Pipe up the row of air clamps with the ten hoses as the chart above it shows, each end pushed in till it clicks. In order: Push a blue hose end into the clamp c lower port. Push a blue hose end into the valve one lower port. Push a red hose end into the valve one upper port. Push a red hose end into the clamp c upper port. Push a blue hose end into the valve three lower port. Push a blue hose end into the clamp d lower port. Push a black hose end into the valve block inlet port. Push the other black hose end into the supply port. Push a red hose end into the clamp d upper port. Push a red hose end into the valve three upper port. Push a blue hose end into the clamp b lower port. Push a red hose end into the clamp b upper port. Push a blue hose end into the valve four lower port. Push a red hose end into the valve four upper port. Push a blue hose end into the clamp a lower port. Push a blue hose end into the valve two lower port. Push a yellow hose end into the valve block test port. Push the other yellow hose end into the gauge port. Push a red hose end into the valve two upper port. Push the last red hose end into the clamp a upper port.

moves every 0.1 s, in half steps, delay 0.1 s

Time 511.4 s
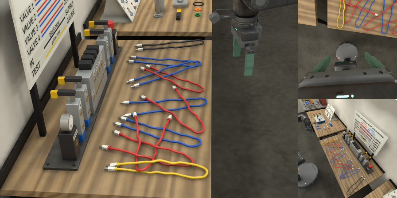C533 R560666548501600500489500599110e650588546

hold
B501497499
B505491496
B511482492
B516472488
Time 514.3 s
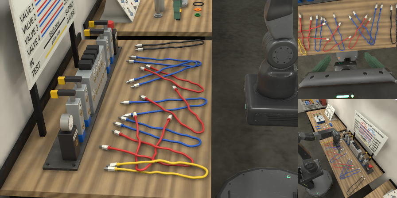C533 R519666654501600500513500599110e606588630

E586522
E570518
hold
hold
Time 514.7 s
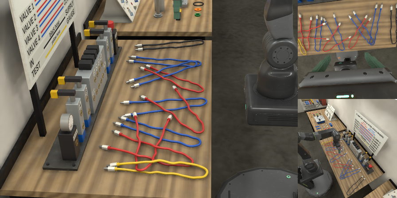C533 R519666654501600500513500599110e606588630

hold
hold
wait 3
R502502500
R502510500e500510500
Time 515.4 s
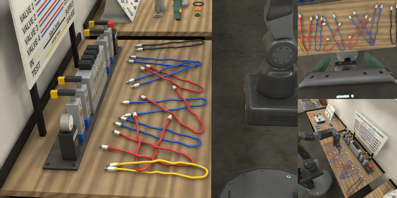C533 R519666654501600500513500599110e606588630

R500522500e500524500
R500534500e500538500
R500546500e500542500
R502552500e498542500
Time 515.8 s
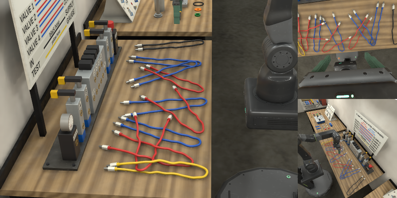C533 R519672654501600500513500599110e606592630

R502546500e498540500
R502540500e500540500
R500540500e500540500
R500542500e500540500
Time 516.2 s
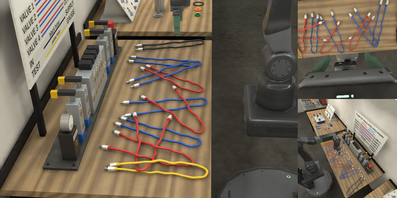C533 R519683654501600500513500599110e605603630

R500538500e500540500
R502538500e502540500
R502538500e502540500
R502540500e500540500
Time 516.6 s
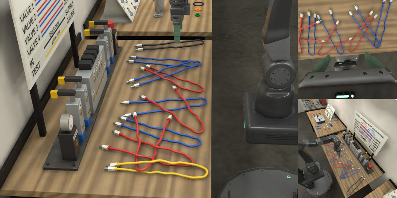C533 R519691654501600500513500599110e605610630

R500540500e500540500
R500538500e500542500
R500540500e500542500
R502538500e502542500
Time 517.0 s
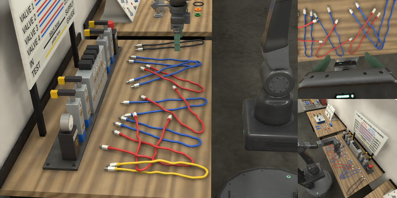C533 R519701654501600500513500599110e605621630

R502530498e504542499
R500516498e502530500
R500506500
hold
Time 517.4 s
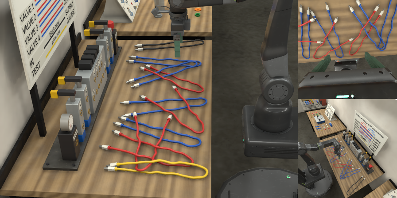C533 R519705654501600500513500599110e606627630

hold
hold
R491506505500496502460
R480512513501492506460
R467522523501488510460
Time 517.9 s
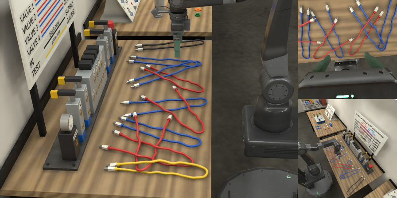C533 R517706655500600500511500599110e604627630

R456532530502484516460
R441542538501478520460
R429548544499474522464
R421552545499472524500
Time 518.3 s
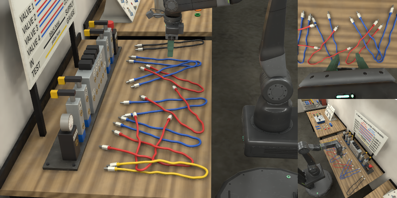C533 R508712661490600500500500600042e598627632

R419550543498470527500
R421548541498470527500
R425548542496470527500
R425548540493470525500
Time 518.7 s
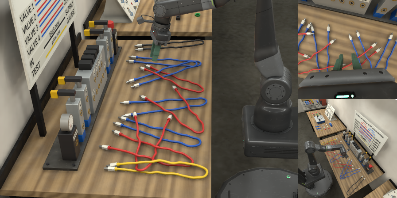C533 R489724671471596493476500597026e581631639

R427548540493472523500
R434540535495478521500
R447528529494482517500
R466516519495488511500
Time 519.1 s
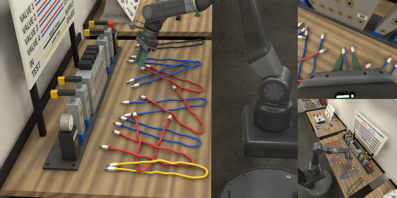C533 R474734679459589481458500591026e567637648

R479510511497492506500
R490504503499496504500
R496502501
hold
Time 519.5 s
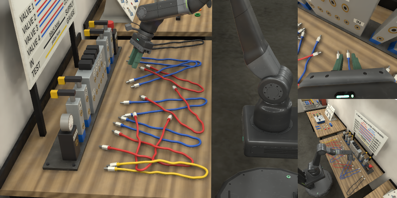C533 R470736681457587477453500589026e564639650

hold
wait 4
R504496497
hold
hold
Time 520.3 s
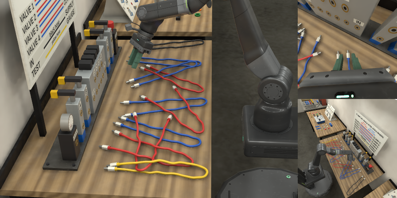C533 R470736681457587477454500589026e564639650

hold
R500512500500500502506
R500524500
R498542498
R497554496
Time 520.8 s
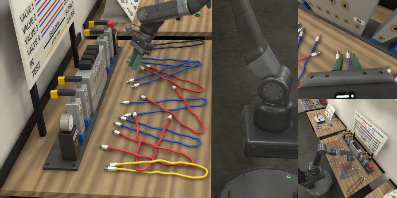C533 R470740681456587477454500589032e562640651

R500558498
R500552500
R500538500
R502526500
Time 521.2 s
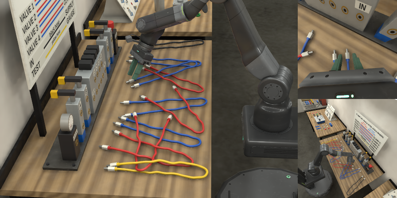C533 R469750681456587477454500589032e557643653

hold
R502502500
hold
R502500500500500500468
hold
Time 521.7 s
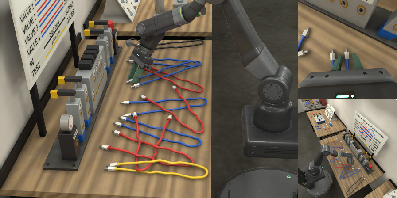C533 R469754681456587477454500589032e555645654

hold
hold
hold
hold
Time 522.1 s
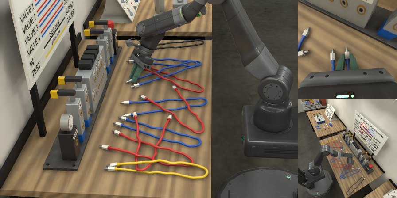C533 R469754681456587477454500589015e556645654

R502492498
R502482498
R502466498
R504454499
R504452499
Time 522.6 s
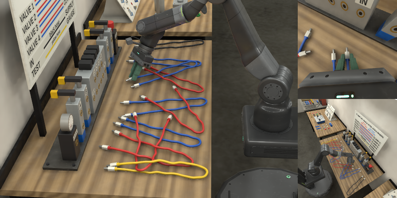C533 R469749681456587477454500589015e559642652

R502464500
R500478500
R502490498
R502494498
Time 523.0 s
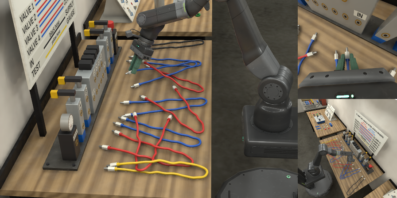C533 R470743681456587477454500589015e561641651

hold
hold
hold
R499490506500506500500
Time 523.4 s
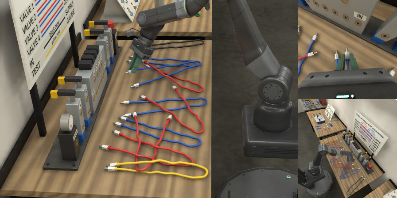C533 R470743681456587477454500589015e561641651

R496482513500514502500
R492474519500522502500
R489468526500528502500
R485464536500536502500
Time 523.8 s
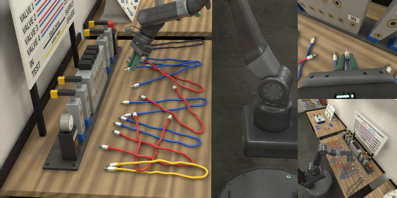C533 R468739684453586482465500594015e563640650

R482470545500544502500
R480486549500546502500
R480502547500544502500
R473514540500536502500
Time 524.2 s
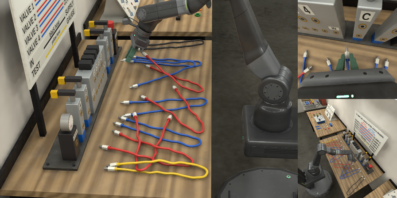C533 R464734694449586498495500600015e562640650

R468518529500526502500
R470514516500514500500
R478506505500506500500
R490502501
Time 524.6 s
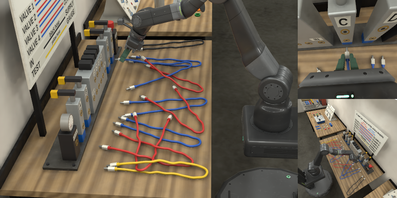C533 R457738700449586506512500599015e556644652

R496500501
hold
hold
hold
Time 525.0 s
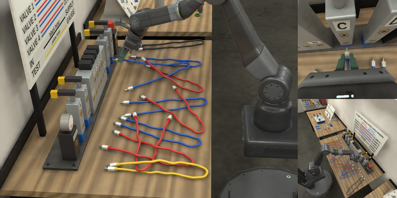C533 R456738700449586506512500599015e555644652

R496498499
R490496499
R488496498
R490496497502500502500
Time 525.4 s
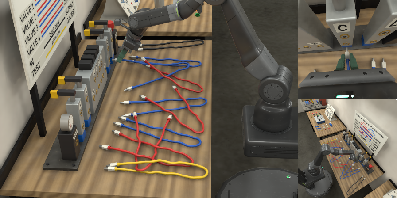C533 R455738700449586506512500599015e555645652

R490498497
R488500500
R486500502
R484498502
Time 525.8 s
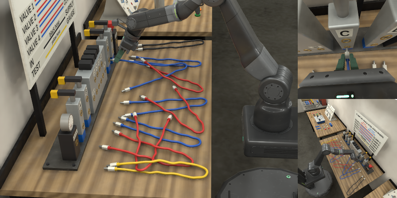C533 R451738700448585507512499599015e552646652

R480496501
R476496499
R478496499
R480496499
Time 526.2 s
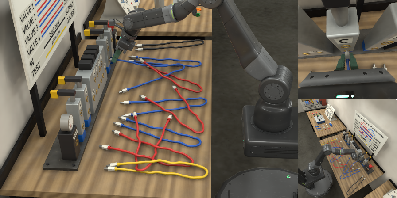C533 R448738701449586507513499599015e550648653

R486496498
hold
hold
R495496497
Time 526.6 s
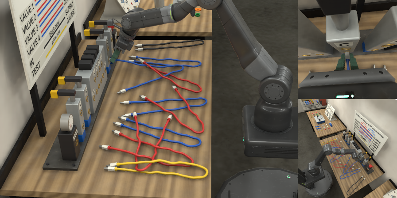C533 R448738701450586507512499599015e549649653

R502498498
R503498495
R503498496500500502515
R503498496498500500510
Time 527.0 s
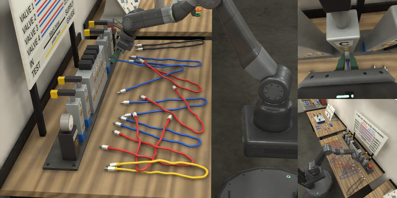C533 R448738701448585507513499599015e550648653

hold
hold
R502494498
R506488499
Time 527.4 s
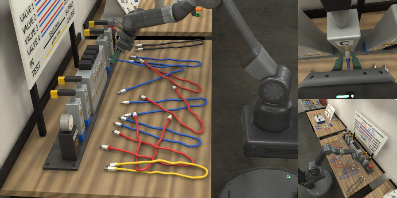C533 R448738700448585506513500599025e550648653

R514478498
R523464493500498500500
R528456482500494500500
R526468454502480500500
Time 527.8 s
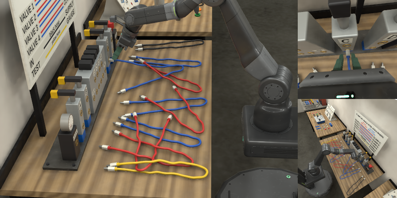C533 R452731699448585505511500599025e555644651

R524486422502464498504
R517498401500454498500
R514502391500452498500
R516510397500452498500
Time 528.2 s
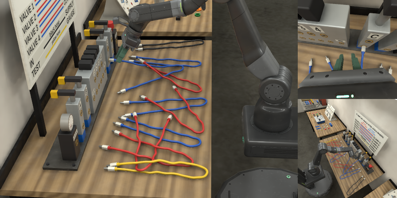C533 R456730683449586493485499599028e560641647

R518516407499454496497
R514520423500462498500
R508522438500472498500
R505516459500480498500
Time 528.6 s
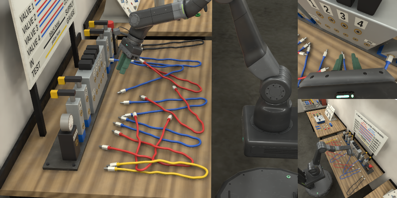C533 R459735663456587478454499589026e560640642

R503510475500488500500
R504504487500494500500
hold
R502498498
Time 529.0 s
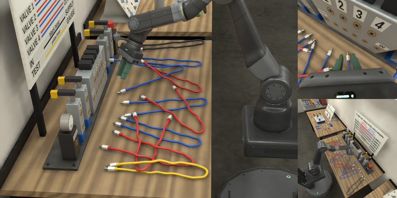C533 R459736659458587475449500586026e559640642

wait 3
R504510501500498500506
R504524501
R506538503498500502500
R509548505498500502500
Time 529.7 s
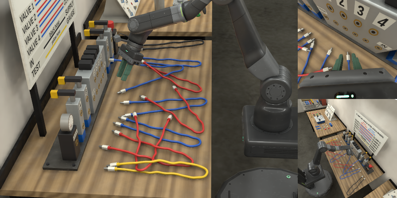C533 R460740660458587475448500585032e558641643

R507552505498498502500
R504550503
R502538502
R502526500
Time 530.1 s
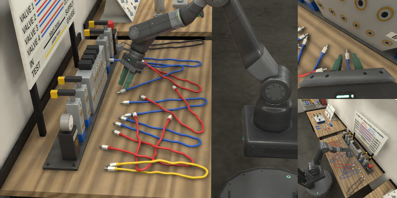C533 R461751661457586473447500585032e553644645

R502512500
R502504500
hold
R502498500500500500468
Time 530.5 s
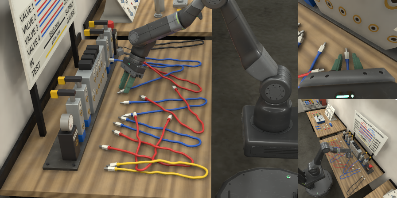C533 R461753661457586473447500585032e552645645

hold
hold
hold
hold
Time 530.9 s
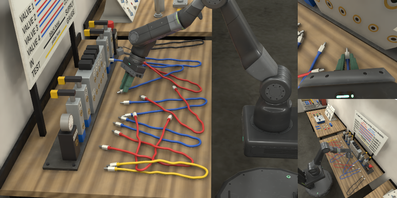C533 R461753661457586473447500585015e552645645

hold
R500498498
R502488498
R502474500
R504458499
R504452499
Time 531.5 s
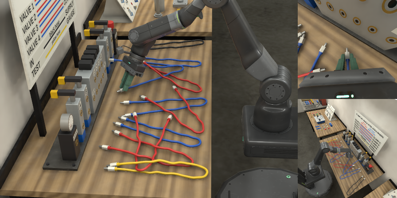C533 R461750661457586473447500585015e555643644

R504460497
R504472499
R502484500
hold
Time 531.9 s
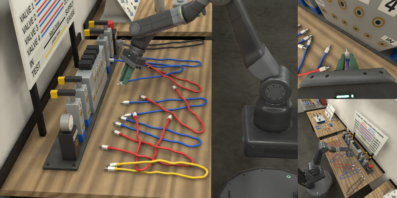C533 R461742661457586473447500585015e558641644

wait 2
R502498500
hold
R502496498
R501490494500504502500
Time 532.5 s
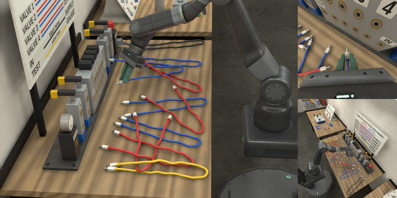C533 R461742661457586473447500585015e558641644

R500482486500510502500
R497468476500516500500
R492454469500522500500
R488446457500530502500
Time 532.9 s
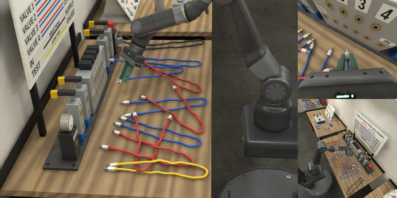C533 R461739658455586476453500588015e561639641

R485444448500538502500
R484466440500544500500
R484492438500546502500
R482518438500546502500
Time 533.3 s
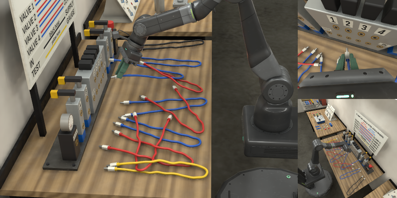C533 R457729646449586491482500598015e567636631

R480532442498542502500
R470536460498532502500
R465530479498520502500
R469518492498510502500
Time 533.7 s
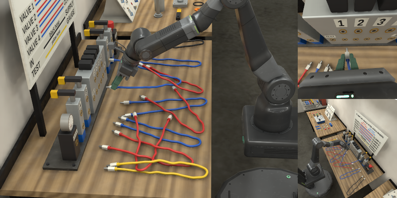C533 R452735636448585504507499600015e562638625

R480510499500504502500
hold
R498500500
R500498500
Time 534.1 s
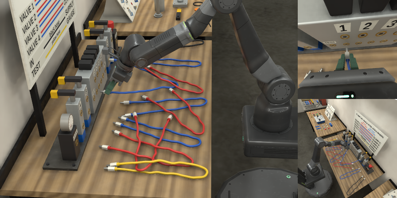C533 R447738635447585507512500599015e557641624

hold
hold
hold
hold
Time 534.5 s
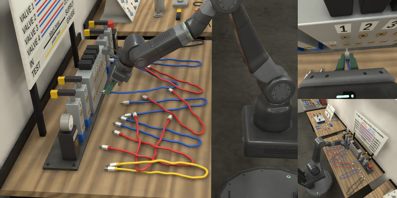C533 R447738635447585507512500599015e557641624

hold
R498498500499502496500
R494496499497502492500
R492498499497502492500
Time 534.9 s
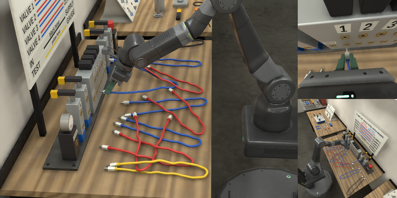C533 R446738635449586507512500599015e556641624

R492498501499500492500
R490498501
R488500502
R486502502
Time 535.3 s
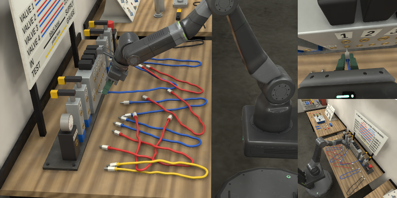C533 R444738635453588506512500599015e553643624

R484500504
R478498503
R474496503
R476496501
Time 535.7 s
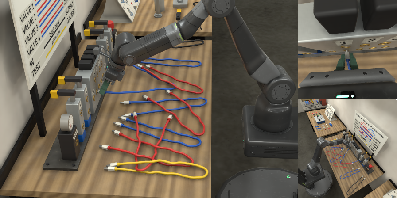C533 R441738635454589506512500599015e550645624

R478498501
R484498500
hold
hold
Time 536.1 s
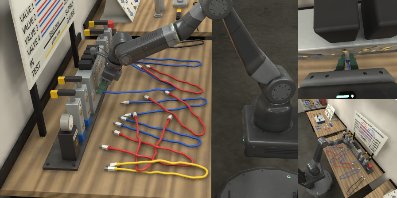C533 R439738636455589506513500599015e549646624

R498500498
R506500499
R508500499
R506500499500500500514
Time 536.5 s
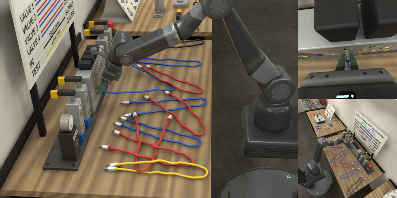C533 R439738636453588506512500599014e550645624

R506500499500500500510
hold
hold
hold
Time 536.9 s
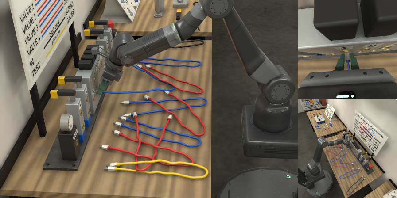C533 R440738635453588506512500599024e550645624

hold
R502496500
R508486499
R516474500
